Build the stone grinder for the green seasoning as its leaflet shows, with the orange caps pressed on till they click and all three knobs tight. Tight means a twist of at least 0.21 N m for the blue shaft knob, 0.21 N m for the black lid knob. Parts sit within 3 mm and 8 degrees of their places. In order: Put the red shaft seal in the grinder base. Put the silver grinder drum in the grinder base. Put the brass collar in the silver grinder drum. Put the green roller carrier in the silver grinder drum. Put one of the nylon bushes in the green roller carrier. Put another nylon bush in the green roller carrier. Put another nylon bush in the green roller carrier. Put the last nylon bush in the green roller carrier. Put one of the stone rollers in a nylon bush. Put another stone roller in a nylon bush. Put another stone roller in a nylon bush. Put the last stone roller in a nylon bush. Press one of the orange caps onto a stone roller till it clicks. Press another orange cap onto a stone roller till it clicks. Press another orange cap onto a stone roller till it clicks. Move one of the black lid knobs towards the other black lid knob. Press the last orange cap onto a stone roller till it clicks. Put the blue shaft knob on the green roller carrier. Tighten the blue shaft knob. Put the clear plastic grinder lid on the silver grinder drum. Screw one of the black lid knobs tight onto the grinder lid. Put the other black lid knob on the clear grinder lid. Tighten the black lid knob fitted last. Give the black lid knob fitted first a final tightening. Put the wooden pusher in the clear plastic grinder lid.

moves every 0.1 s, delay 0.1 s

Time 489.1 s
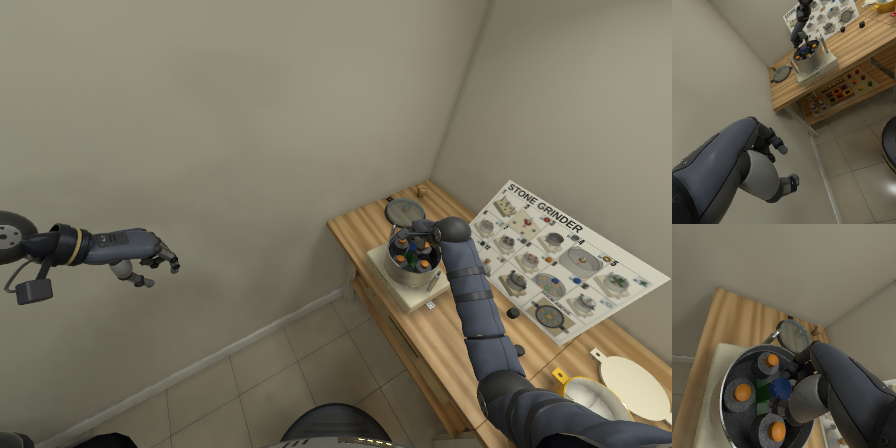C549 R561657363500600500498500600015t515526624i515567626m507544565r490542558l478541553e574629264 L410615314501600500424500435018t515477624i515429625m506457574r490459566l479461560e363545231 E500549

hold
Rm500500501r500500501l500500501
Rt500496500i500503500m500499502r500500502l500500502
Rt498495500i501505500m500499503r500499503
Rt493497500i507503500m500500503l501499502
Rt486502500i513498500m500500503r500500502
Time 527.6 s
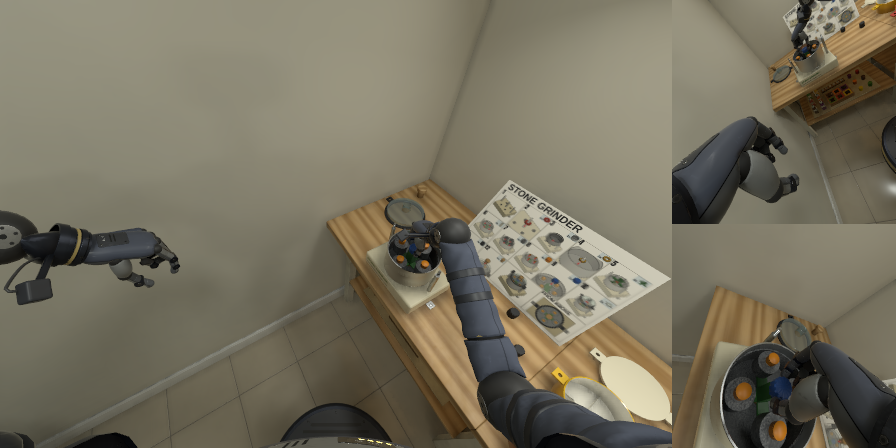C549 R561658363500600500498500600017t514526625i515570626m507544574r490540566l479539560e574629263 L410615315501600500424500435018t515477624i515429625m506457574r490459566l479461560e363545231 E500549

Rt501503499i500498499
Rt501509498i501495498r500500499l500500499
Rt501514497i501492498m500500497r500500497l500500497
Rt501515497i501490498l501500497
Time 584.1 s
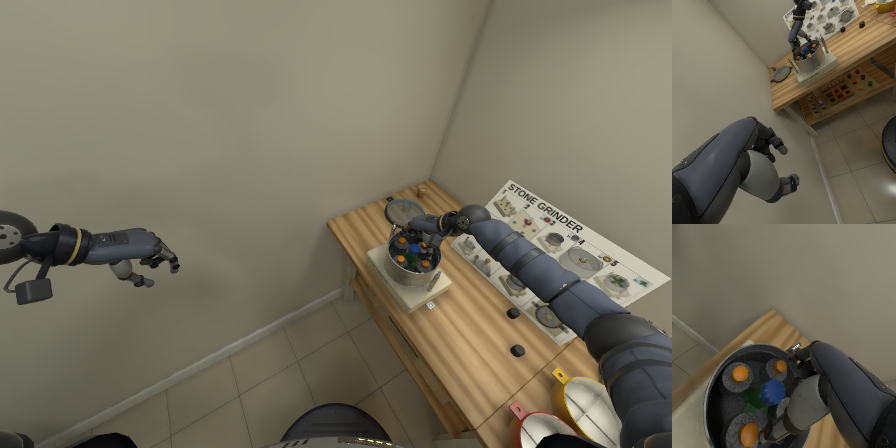C549 R562658367498600499441500581071t515488623i515604624m506543575r490541566l479539560e610601277 L410615314501600500424500435018t515477624i515430625m506457574r490459566l479461560e363545230 E500549

hold
hold
hold
hold
hold
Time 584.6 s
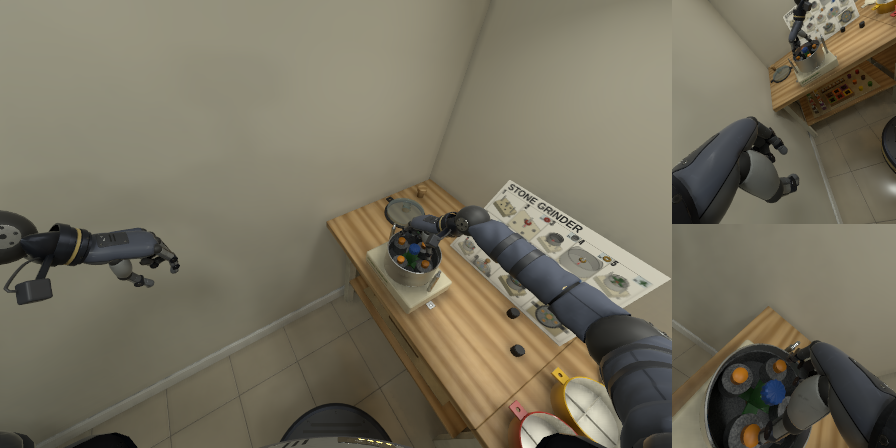C549 R562658367498600499444500583071t515488623i515604624m506543575r490541566l479539560e610602277 L410615314501600500424500435018t515477624i515430625m506457574r490459566l479461560e363545230 E500549

hold
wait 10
R500500500500495500500
R500500499500487500500
R500500499500481500500
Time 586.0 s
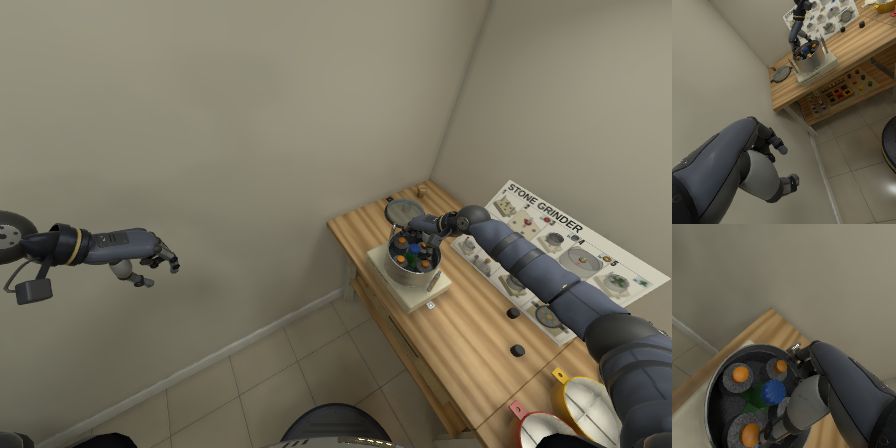C549 R561658367498600499440500580071t515488623i515604624m506543575r490541566l479539560e610602277 L410615315501600500424500435018t515477624i515430625m506457574r490459566l479461560e363545231 E500549

R500500500500478500500
R499500500500478500500
R499500500500479500500
R500499500500479500500
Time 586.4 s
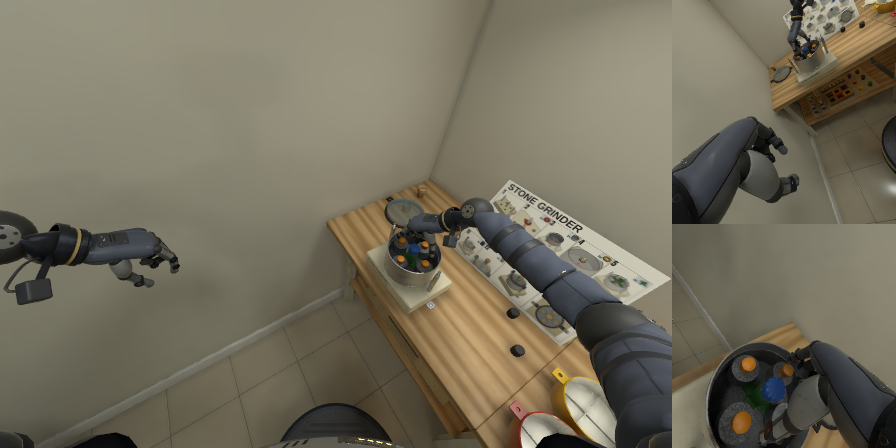C549 R561659366499600498418500557071t515488623i515604624m506543575r490541566l479539560e608600281 L410615314501600500424500435018t515477624i515430625m506457574r490459566l479461560e363545230 E500549

R500499500500478501500
R500500500500478500500
R499500500500483500500
hold
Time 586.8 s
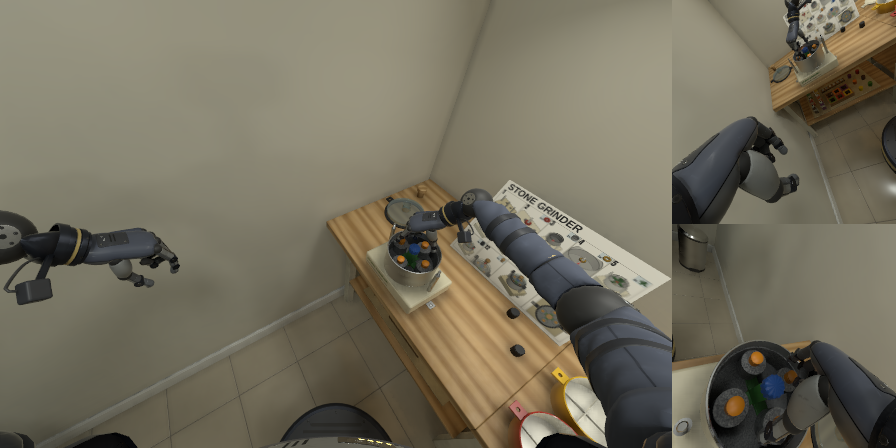C549 R561658366499600498404499528071t515488623i515604624m506543575r490541566l479539560e603599288 L410615314501600500424500435018t515477624i515430625m506457574r490459566l479461560e363545231 E500549

hold
R501500499
R501500499500500500500
hold
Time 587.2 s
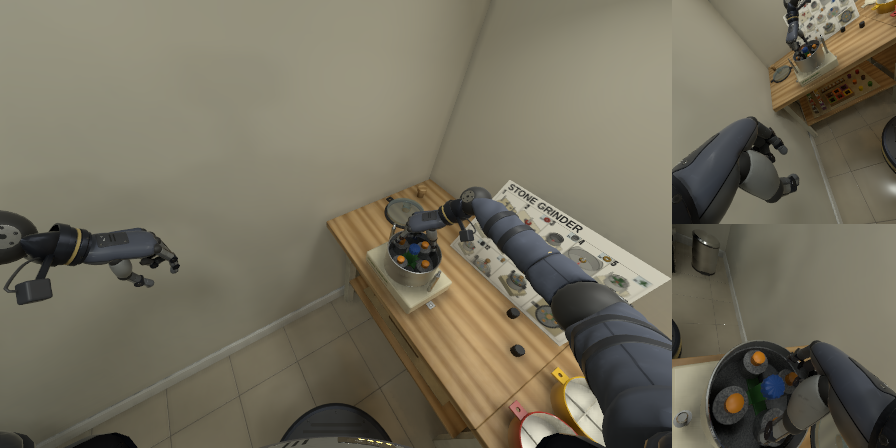C549 R561658366499600498403499524071t515488623i515604624m506543575r490541566l479539560e601598289 L410615315501600500424500435018t515477624i515430625m506457574r490459566l479461560e363545231 E500549

hold
hold
Rt501511502i500495501
hold
Rt500509501i500495500
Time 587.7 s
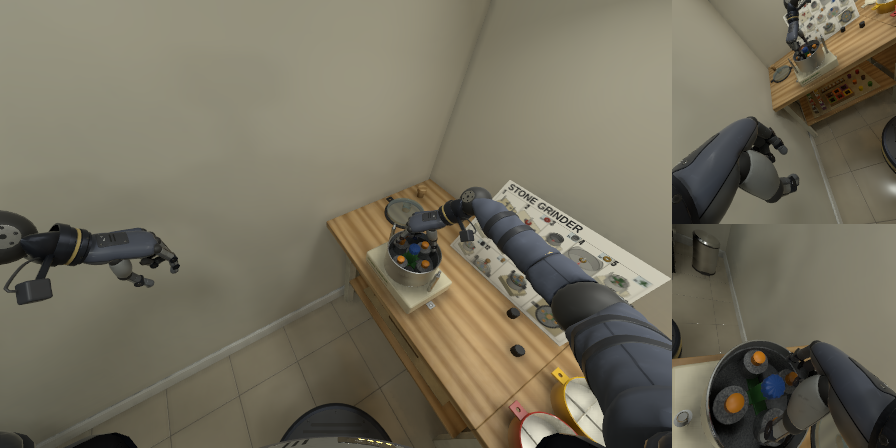C549 R562658366499600498403499524067t515490623i515602625m506543575r490541566l479539560e601598289 L410615314501600500424500435018t515477624i515430625m506457574r490459566l479461560e363545230 E500549

Rt500505500i500500499
Rt500504500i500503499
Rt500505500i500504498
Rt500505500i500504498
Rt500505500i500504498
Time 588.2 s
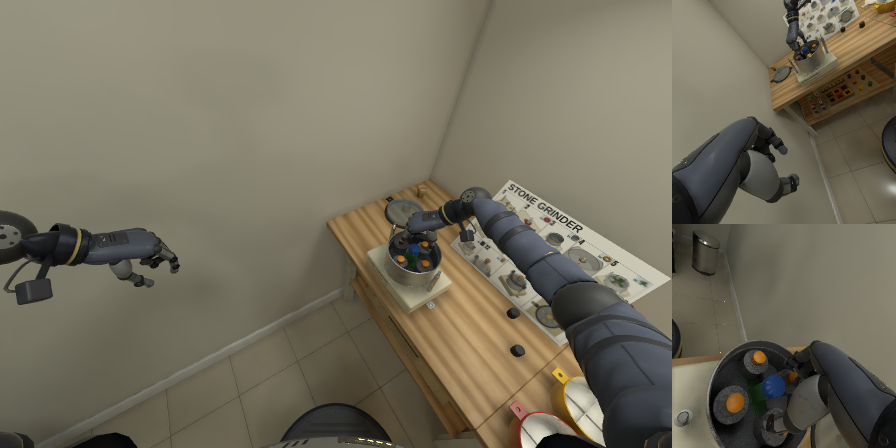C549 R562658366499600498403499525049t515505624i515593627m506543575r490541566l479539560e601598289 L410615314501600500424500435018t515477624i515430625m506457574r490459566l479461560e363545231 E500549

Rt500504500i500509498
Rt500504500
Rt500504500
Rt500504500
Rt500504500
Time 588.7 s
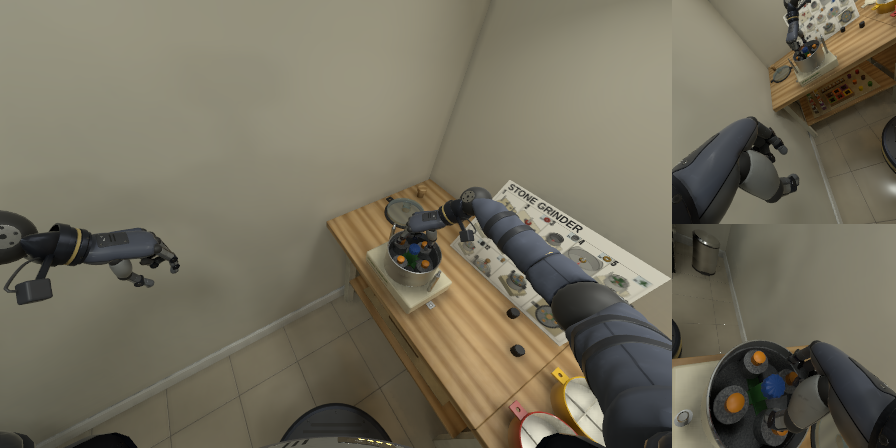C549 R562658366499600498403499525048t515510624i515601625m506543575r490541566l479539560e601598289 L410615314501600500424500435018t515477624i515430625m506457574r490459566l479461560e363545231 E500549

Rt500504500
hold
Rt500502500
Rt500502500
hold
Rt500502500
Rt500499500i500499500
Rt500503500i500494502m500500498r500500498l500500499
Rt500502500i500497500m499500500r500499500l500499500
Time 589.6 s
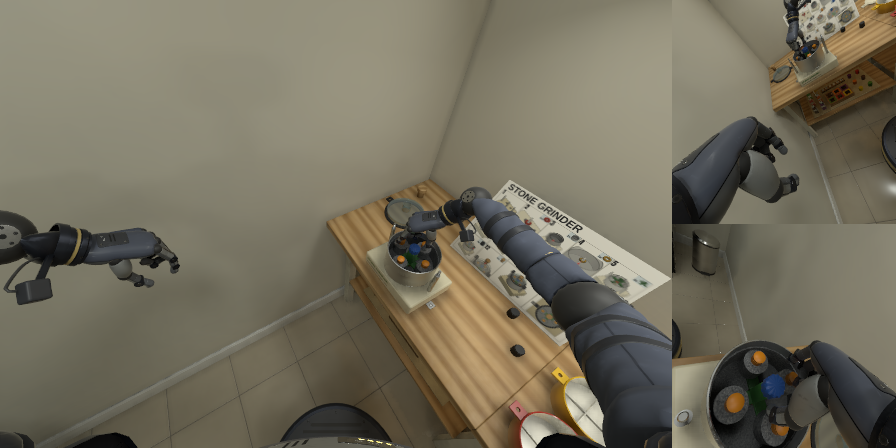C549 R562658366499600498403499525042t515515625i515600626m506543575r490541566l479539560e601598289 L410615314501600500424500435018t515477624i515430625m506457574r490459566l479461560e363545231 E500549

hold
Rt500501500i500500499m500500501r500500501
Ri500497499
Rt500501500i500496500l500501500
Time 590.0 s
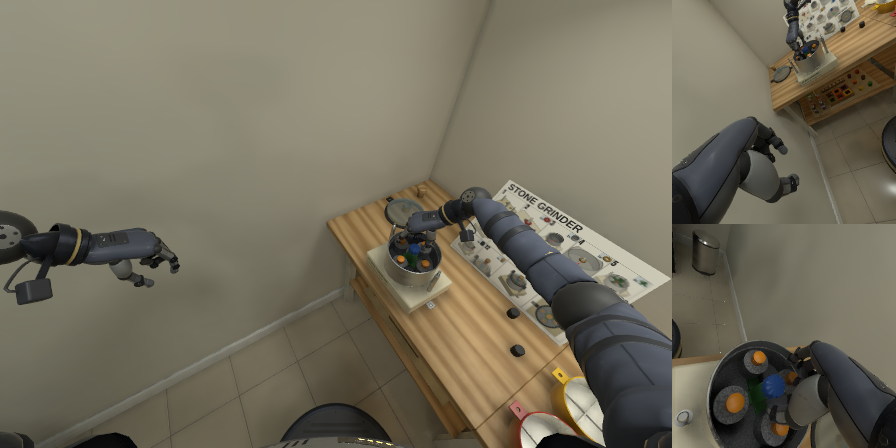C549 R562658366499600498403499525036t515517625i515594625m506543574r490540566l479538560e601598289 L410615314501600500424500435018t515477624i515430625m506457574r490459566l479461560e363545231 E500549

Rt500501500i500496500
Rt500501500i500495500
Rt500501500
Rt500501500i500495500
Rt500502500i500495500
Rt500497500i500495500
Ri500495500
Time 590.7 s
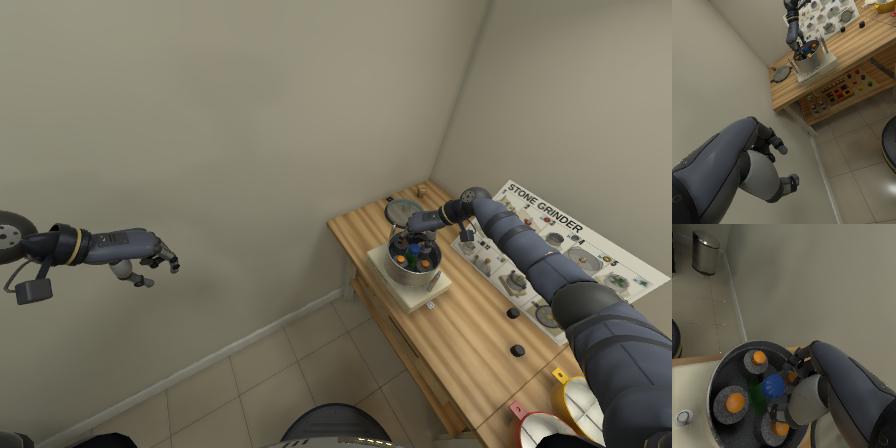C549 R562658366499600498403499525030t515519625i516585625m506543574r490540566l479539560e601598289 L410615314501600500424500435018t515477624i515430625m506457574r490459566l479461560e363545231 E500549

Ri500495500
Ri500495500
Ri500495500
Ri500495500
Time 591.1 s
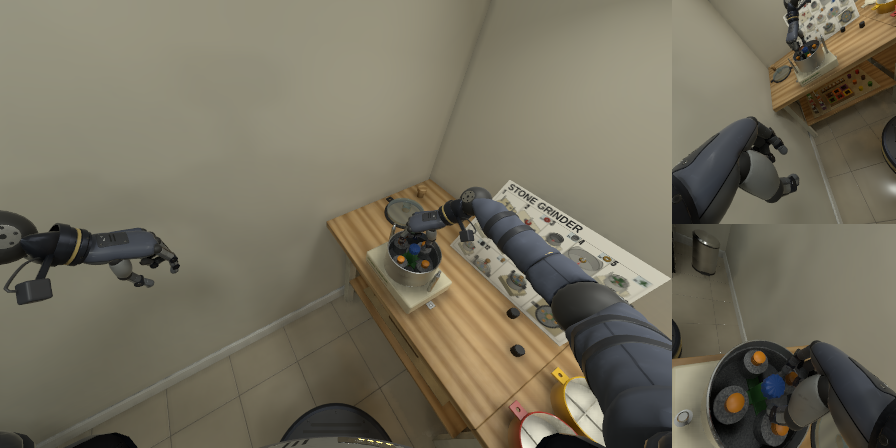C549 R562658366499600498403499525031t515516625i516579625m506543574r490540566l479539560e601598289 L410615314501600500424500435018t515477624i515430625m506457574r490459566l479461560e363545231 E500549

Ri500495500
Ri500495500
Ri500495500
Ri500495500
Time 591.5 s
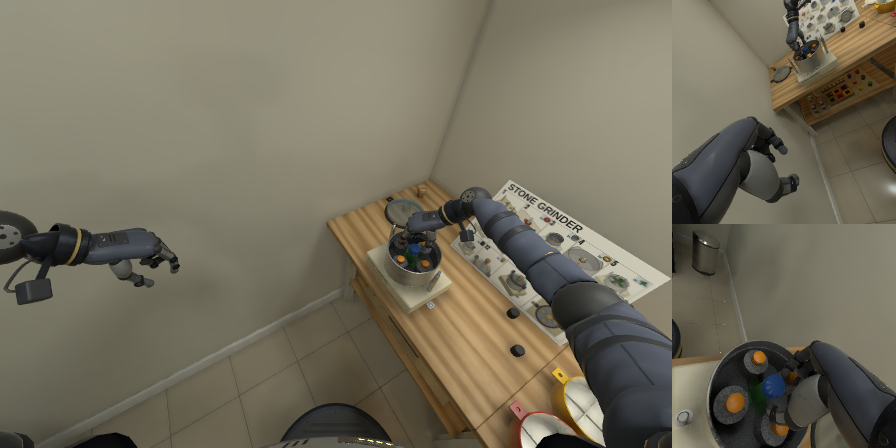C549 R562658366499600498403499525028t515516625i516573625m506543574r490540566l479539560e601598289 L410615314501600500424500435018t515477624i515430625m506457574r490459566l479461560e363545231 E500549

Ri500495500
Ri499495500
Ri500495500
Ri500495500
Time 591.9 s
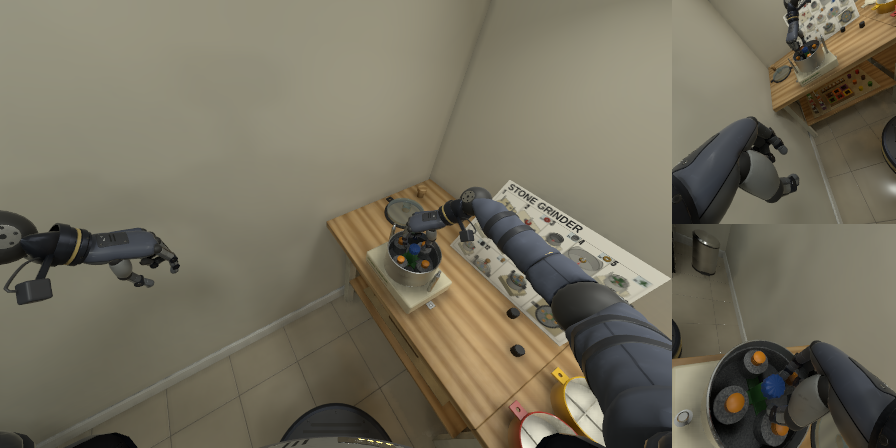C549 R562658366499600498403499525025t515516625i515567626m506543574r490540566l479539560e601598289 L410615314501600500424500435018t515477624i515430625m506457574r490459566l479461560e363545231 E500549

Ri500494500
Ri500494500
Rt500502500i500498500
Rt500507499i501495498m500500499r500500499l500500499
Rt500512498i501490496m500500497r500500497l500500497
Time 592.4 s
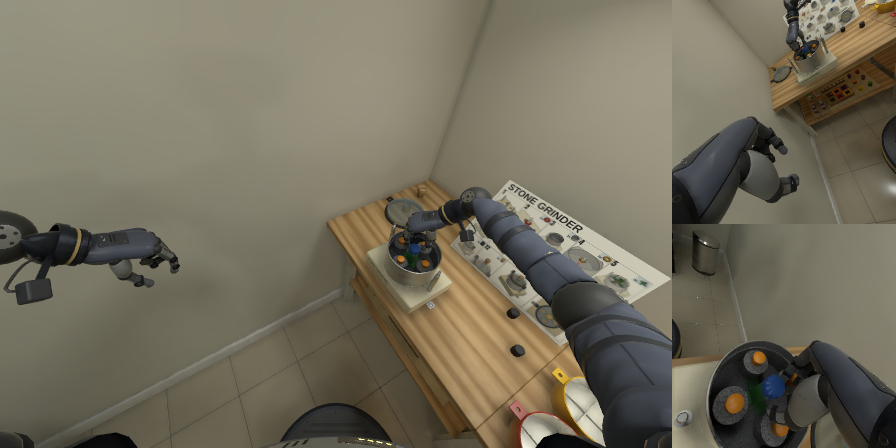C549 R561658366499600498403499525022t515516625i515561626m506543574r490540566l479539560e601598289 L410615314501600500424500435018t515477624i515430625m506457574r490459566l479461560e363545230 E500549

Rt500513498i502487496
Rm500500497r500500497l501500497
Rt501510498i502487496m500500497r500500497l501501498
Rt501510498i502487496m500500497l501501498
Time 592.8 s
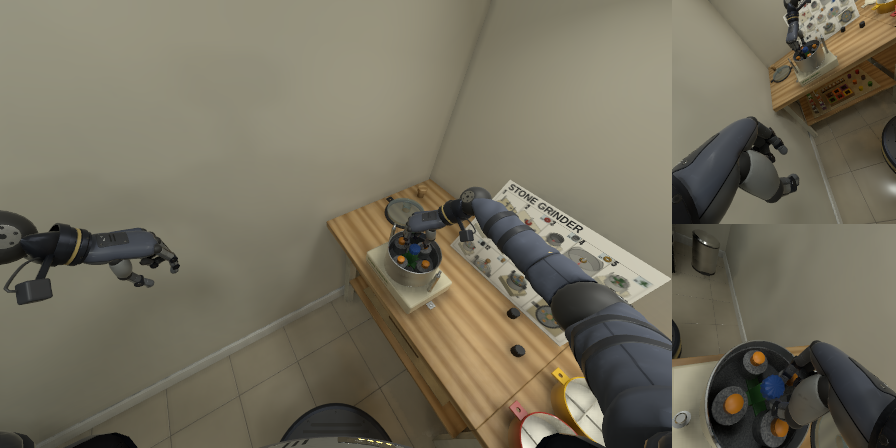C549 R561658366499600498403499525013t515524624i516559625m506544571r490540563l479539556e601598289 L410615314501600500424500435018t515477624i515430625m506457574r490459566l479461560e363545230 E500549

Rm500500497r500500497l500500498
Rm500500497l500500498
R500500499m500500497r500501497l500500498
Rm500500497r500501497l500500498
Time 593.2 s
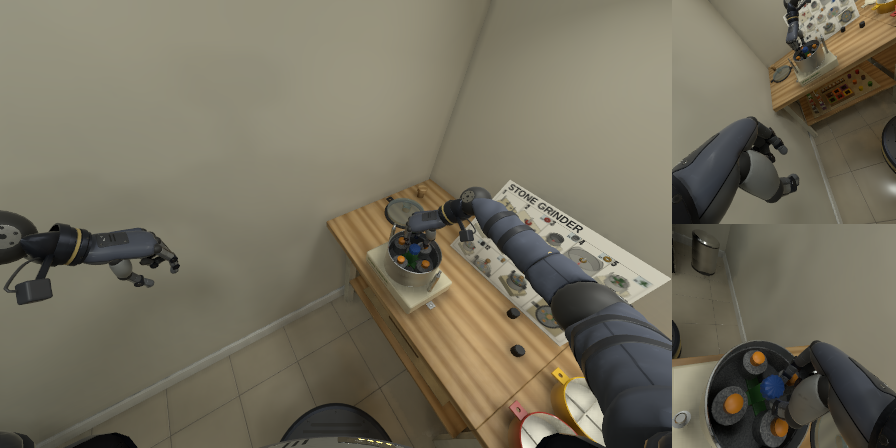C549 R561658366499600498403499525013t515524624i516559625m506544567r490540560l479540554e601598289 L410615314501600500424500435018t515477624i515430625m506457574r490459566l479461560e363545230 E500549

hold
Rt501510498m500500497r500501498l500501499
hold
R500500500
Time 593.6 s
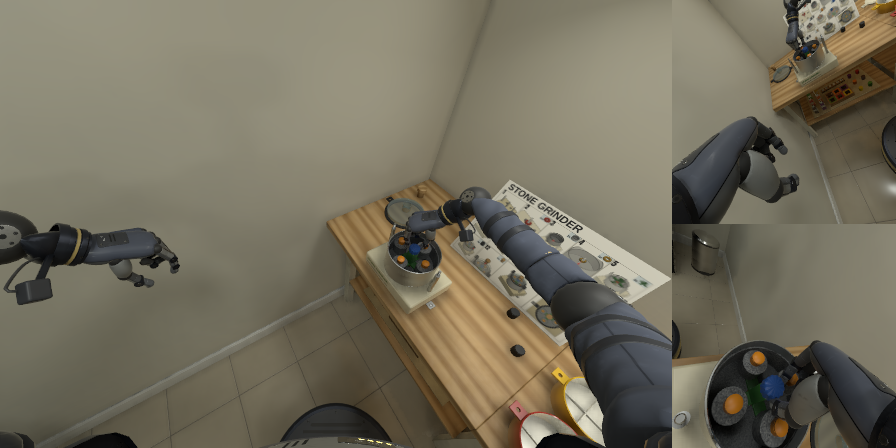C549 R561658366499600498403499525013t515524624i516559625m507544563r490542557l479541552e601598289 L410615314501600500424500435018t515477624i515430625m506457574r490459566l479461560e363545230 E500549

Rm500501499r500501499l500501499
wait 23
Rt500505499i501494498
Rt500499500i500499500
Rt500499500i500501500
Rt500498500i500503500
Rt500497500i499504500
Rt500492500i499512499m500500502r500499502l500499501
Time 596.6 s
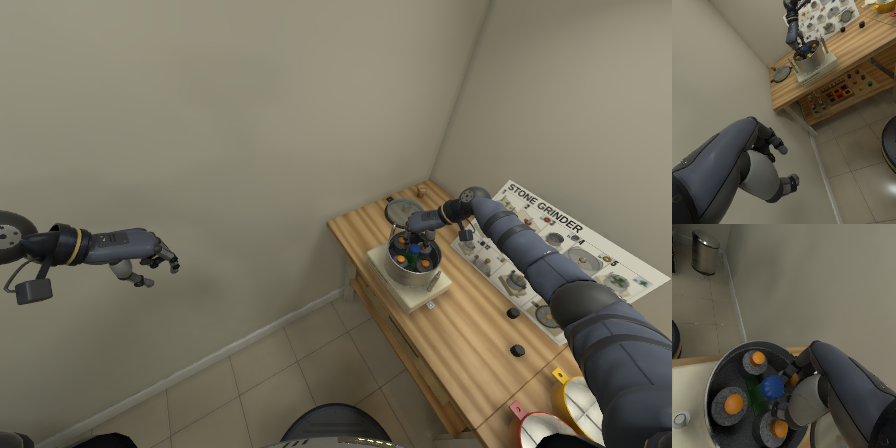C549 R561658367499600498403499525016t515522624i516560626m507545562r490543556l478542551e601598290 L410615314501600500424500435018t515477624i515430625m506457574r490459566l479461560e363545231 E500549

Rt500485501i499521500m500497504r500497503l500498505
Rt500479501i499526500m500500505r500498506l500499504
Rt500478500i500526500m500500506r500499504l501498504
Rt500481498i501523498m500500506r500500503l501499504
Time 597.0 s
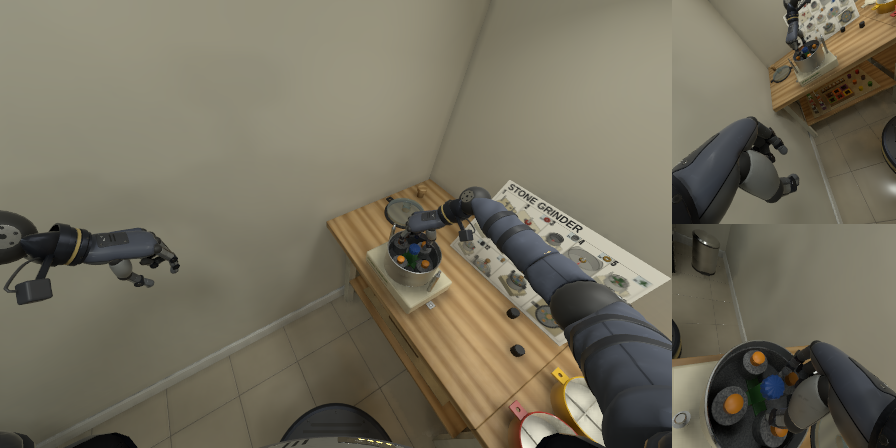C549 R561659367499600498403499525041t515507625i514582626m507543566r490540559l478540554e601598290 L410615314501600500424500435018t515477624i515430625m506457574r490459566l479461560e363545231 E500549

Ri501515498m499500506r500500502l500499504
Rr500500502
Rm500500502r500500502
Rr500500502
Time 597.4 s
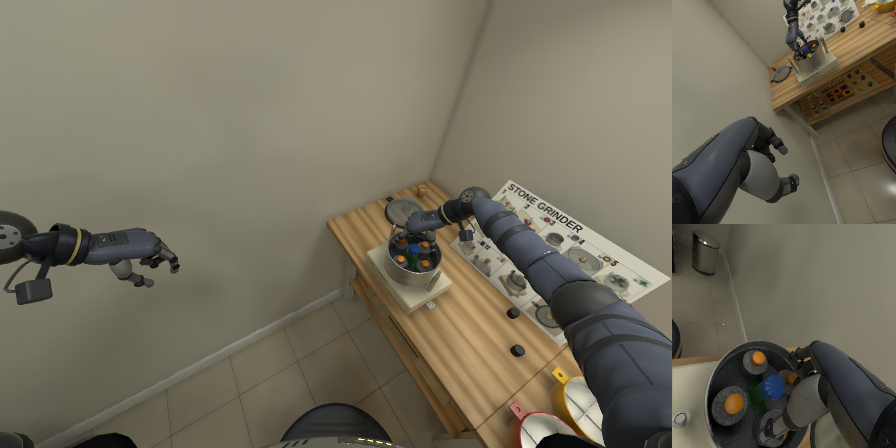C549 R561659367499600498403499525072t515488623i515605624m506544574r490540564l478539559e601598289 L410615314501600500424500435018t515477624i515430625m506457574r490459566l479461560e363545231 E500549

Rr500500502
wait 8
R501500499t500508501i500492501
R501500498t500512501i500488501
R501500496t500513501i500488501
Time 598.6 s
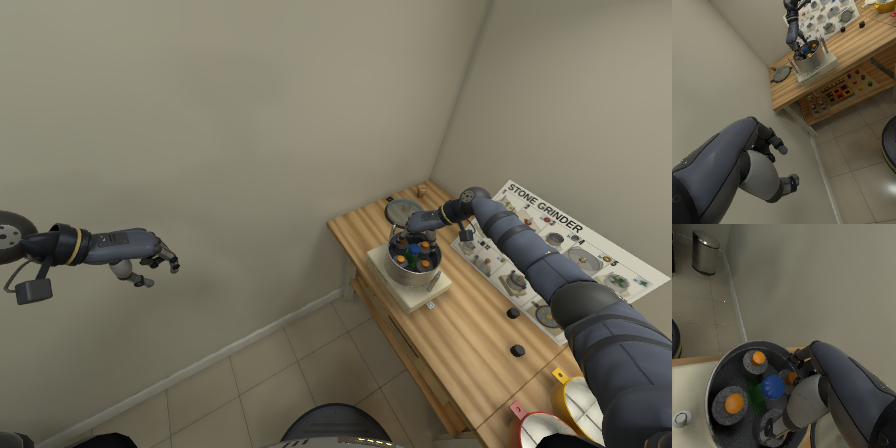C549 R561659366499600498403499524064t515492624i515599626m506544574r490540566l478539559e601598289 L410615314501600500424500435018t515477624i515430625m506457574r490459566l479461560e363545230 E500549

R501500494501500499500t500513500i500493499
R501500494t500506500i500492499
R501499495501500500500t500505500i500497500
R500499496501500500500t500504500i500496500
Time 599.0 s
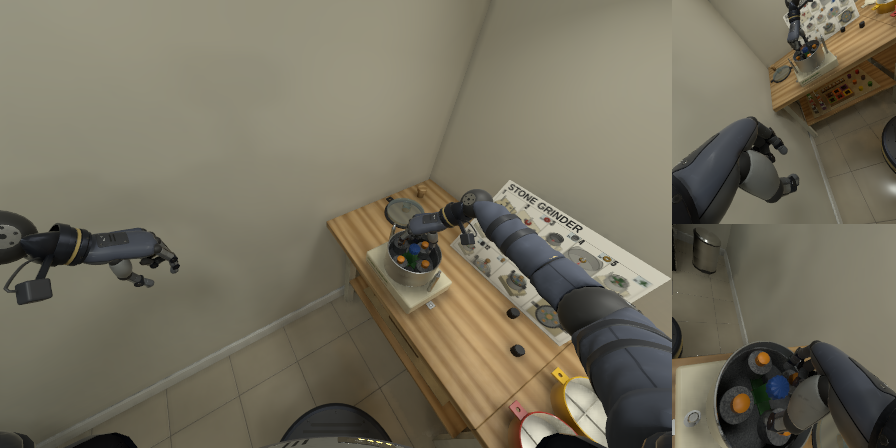C549 R562658364500600499403500524045t515506624i515586625m506544574r490540566l478539559e603599287 L410615315501600500424500435018t515477624i515430625m506457574r490459566l479461560e363545231 E500549

R501500497t500506500i500497500
Rt500502500i500498500
Rt500504500i500496500
Rt500499500i500501500
Ri500501500
Rt500503500i500496500
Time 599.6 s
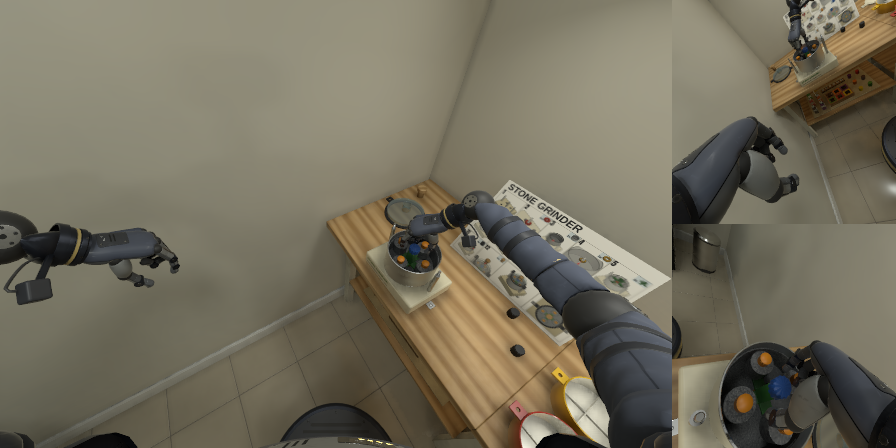C549 R562658363500600500403500524039t515510624i515584626m506544574r490540566l478539559e604599286 L410615314501600500424500435018t515477624i515430625m506457574r490459566l479461560e363545231 E500549

R500501500i500495500
R500502501t500505500
Rt500504500i500495500
Rt500504500
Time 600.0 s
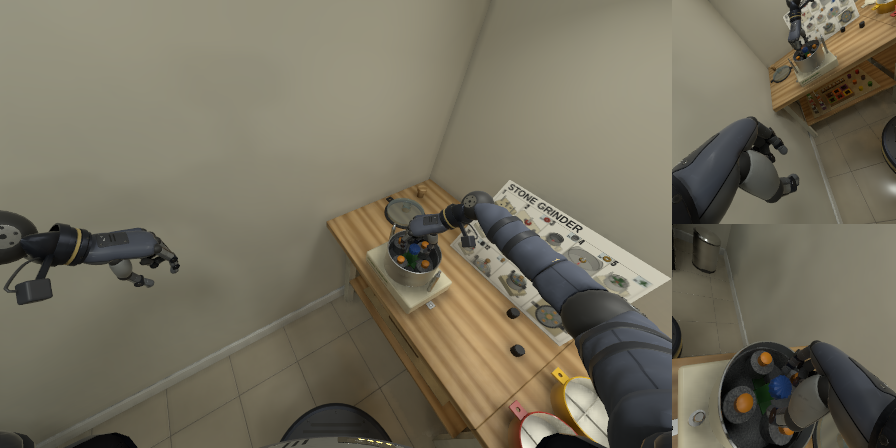C549 R562659363500600500403500525031t515515624i515578626m506544574r490540566l478539559e604599286 L410615314501600500424500435018t515477624i515430625m506457574r490459566l479461560e363545231 E500549

Rt500504500
Rt500501500i500497500
Rt500502500i500496500
Rt500504500i500494500
Ri500494500
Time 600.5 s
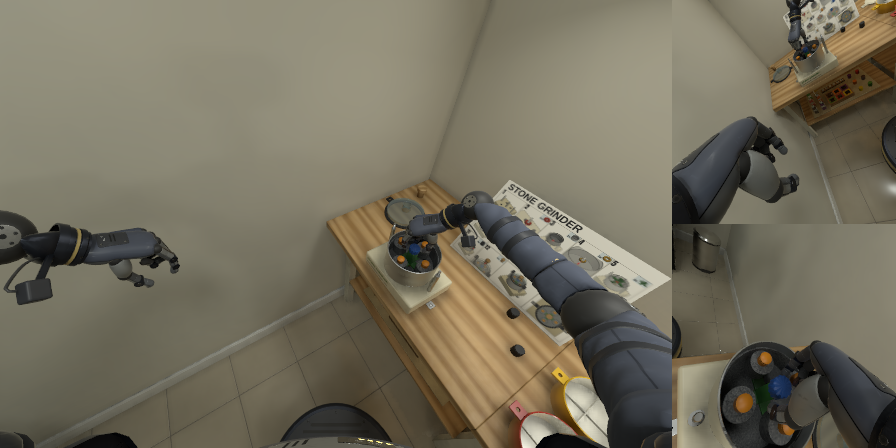C549 R562659364500600500403500524023t515519624i515571626m506543574r490540566l478539559e604599286 L410615314501600500424500435018t515477624i515430625m506457574r490459566l479461560e363545231 E500549

Rt500504500i500494500
Rt500504500i500494500
Rt500504500i500499499
Rt500504500i500500499
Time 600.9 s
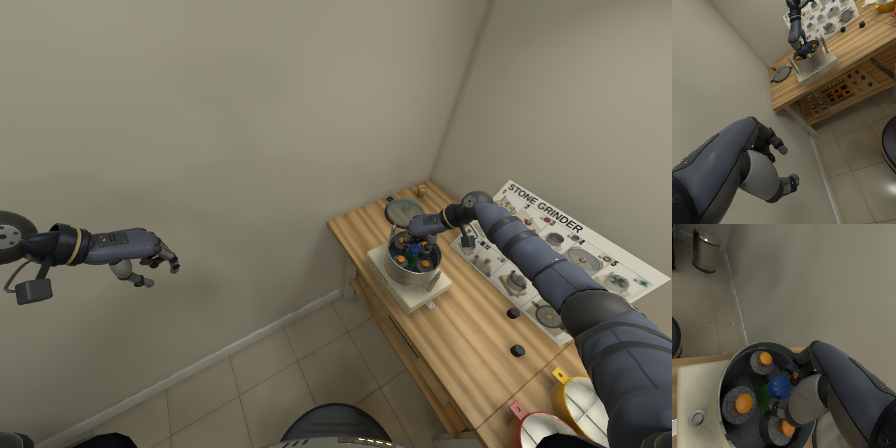C549 R562659363500600500403500524017t515524624i515568626m506543574r490540566l478539559e604599286 L410615314501600500424500435018t515477624i515430625m506457574r490459566l479461560e363545230 E500549

Rt500501500i500496499
Rt501514496i502481495m500500498r500501499l501500499
Rt502526491i505469489m500500497r500500497l501501497
Rt503534486i507463483m500500497
Rm500500497r500500497l501500497
R501500499t503534486m500500497r500500497l500500498
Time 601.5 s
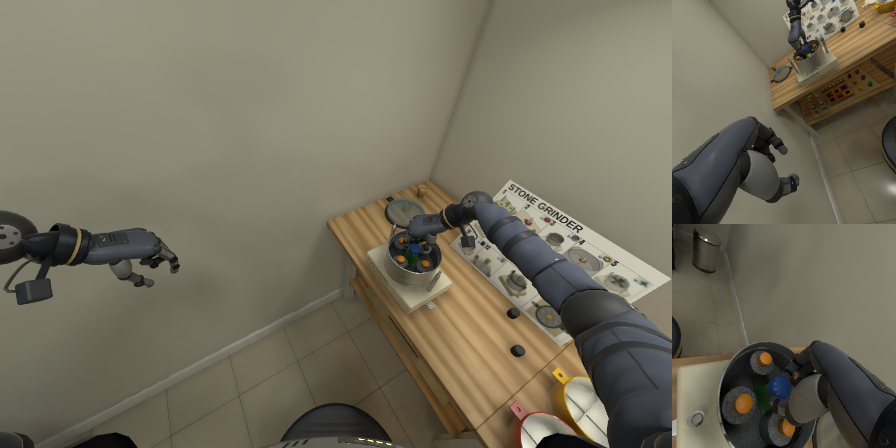C549 R562659363500600500403500524013t515526624i515566625m507543571r490540563l479540556e604599286 L410615314501600500424500435018t515477624i515430625m506457574r490459566l479461560e363545230 E500549

Rm500500497r500500497l500500498
Rm500500497r500500497l500500498
hold
Rm500500497r500501497l500501498
hold
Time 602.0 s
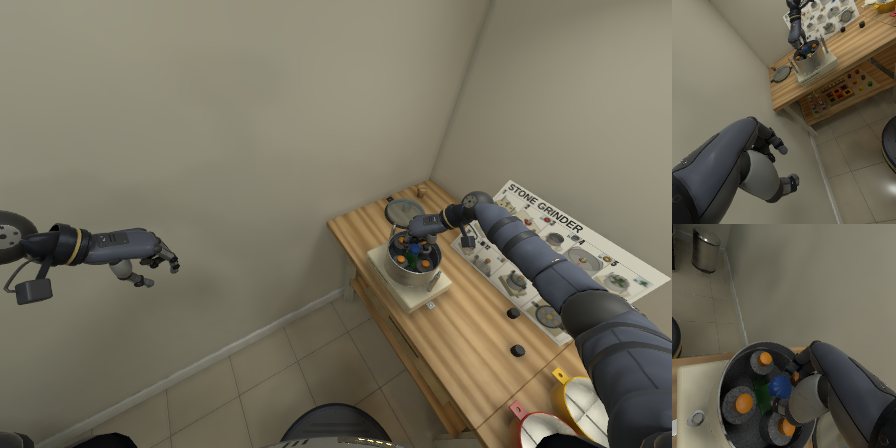C549 R562659363500600500403500525013t515527624i515566625m507544567r491540559l479540553e604599286 L410615314501600500424500435018t515477624i515430625m506457574r490459566l479461560e363545230 E500549

hold
R501500500501502500500m500501498r499501499l500501499
R501500499501504500500
R501500499500505500500
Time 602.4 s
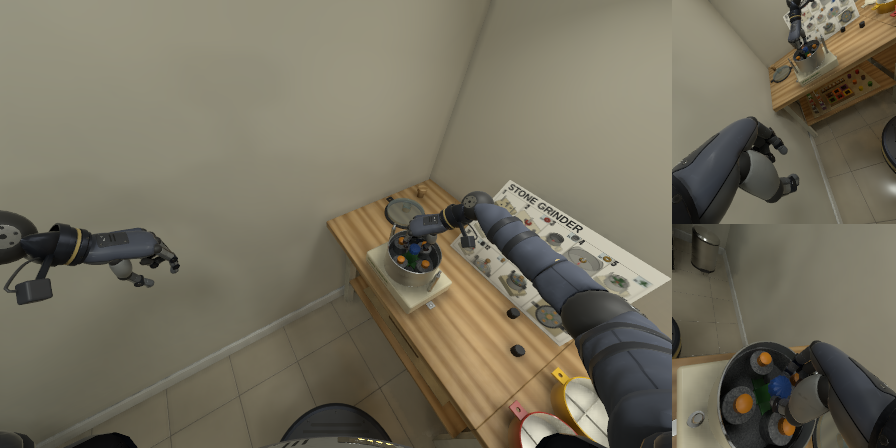C549 R562659363500600500403500526013t515527624i515566625m507544564r490541557l479541552e605599285 L410615314501600500424500435018t515477624i515430625m506457574r490459566l479461560e363545230 E500549

R500500500500506500500r500502499
R500500500500506500500
R501500500500505500500
R501500500500505500500
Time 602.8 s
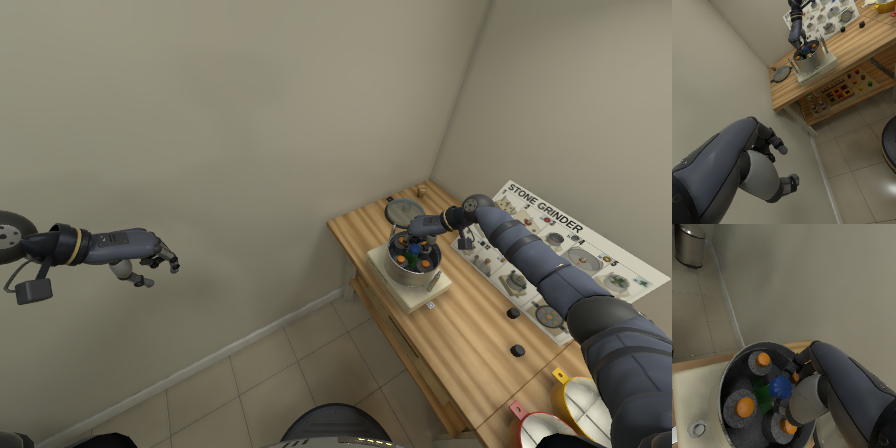C549 R562659363500600500406500534013t513527624i515566625m507545563r490543556l478542551e606600283 L410615315501600500424500435018t515477624i515430625m506457574r490459566l479461560e363545231 E500549

R501500500500506500500
R501500500500506500500t507533486
R501500501500506500500
R501500501500506500500
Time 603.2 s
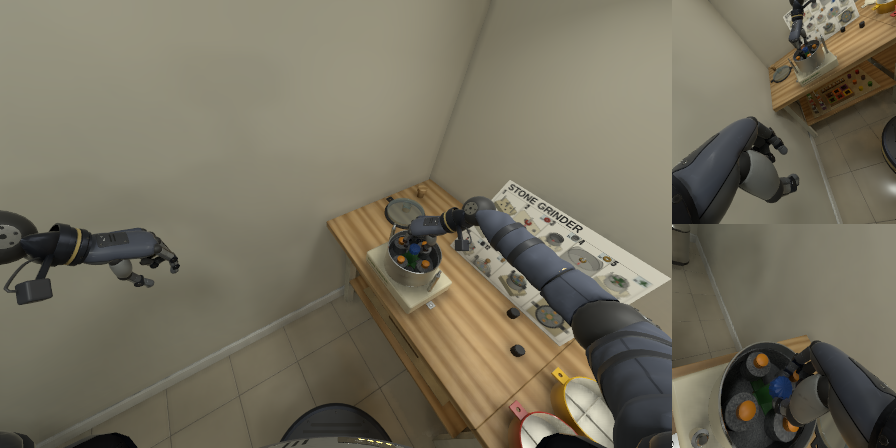C549 R562659363500600500409500541013t511527624i516566625m507545563r490543556l478542551e607600282 L410615315501600500424500435018t515477624i515430625m506457574r490459566l479461560e363545231 E500549

R501500500500506500500t509534486
R501500501500506500500
R501500501500506499500
Rt512534486i506465484
